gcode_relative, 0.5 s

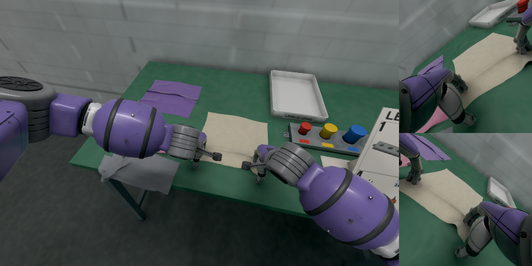R 455 -110 17, -6 0 -100, 100 0 -6, 60, tips 15 9 125, 23 84 125, 6 84 125, -10 40 66. L 464 88 17, -6 0 -100, -100 0 6, 60, tips 15 -9 124, 23 -84 125, 6 -84 125, -10 -40 66. Base. Head 12 50. Camera 139 16 541, 63 13 -77, 21 -98 0

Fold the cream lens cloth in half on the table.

T1 G91 G1 X-23.2 Y0.3 Z-1.0 A0.0 B0.0 C0.0 S57.5
T1 M100 (middle) 0.2 -1.0 0.1
T2 G91 G1 X-26.6 Y0.0 Z1.0 A0.0 B0.0 C0.0 S58.0
